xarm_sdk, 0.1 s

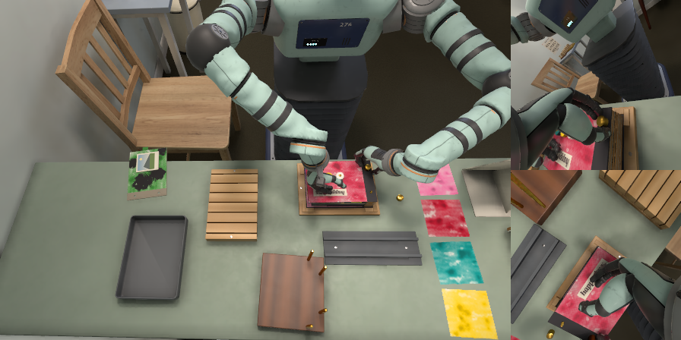R 549 -1 91, 18 80 -57, -13 -55 -82, 36, tips 13 15 105, 20 63 105, 6 64 105. L 481 99 73, 0 0 -100, 74 67 0, 26, tips 14 -20 105, 20 -59 106, 5 -58 105. Base. Camera 893 -164 883, -45 -6 -89, -2 100 -5
right.set_servo_cartesian([549.4, -1.0, 90.6, -124.5, 0.2, -12.7])
right.set_gripper_position(380)
right.move_thumb(12.9, 14.9, 104.9)
right.move_index(19.8, 63.4, 105.3)
right.move_middle(5.6, 63.6, 105.2)
left.set_servo_cartesian([480.6, 99.1, 72.9, -179.8, 0.1, 131.9])
left.set_gripper_position(271)
left.move_thumb(13.7, -20.4, 104.7)
left.move_index(20.1, -59.0, 105.8)
left.move_middle(5.0, -58.4, 104.8)
base.move(0.0, 0.0, 0.0)

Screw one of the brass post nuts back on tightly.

right.set_servo_cartesian([550.1, -1.6, 88.3, -124.4, 0.1, -12.7])
right.set_gripper_position(423)
right.move_thumb(12.9, 15.4, 104.8)
right.move_index(19.8, 63.6, 105.4)
right.move_middle(6.3, 71.7, 106.6)
left.set_servo_cartesian([481.0, 98.8, 72.3, -179.8, 0.0, 143.4])
left.set_gripper_position(279)
left.move_thumb(12.7, -20.4, 104.7)
left.move_index(20.1, -59.3, 105.8)
left.move_middle(5.3, -60.0, 105.1)
base.move(0.1, 0.0, 0.0)
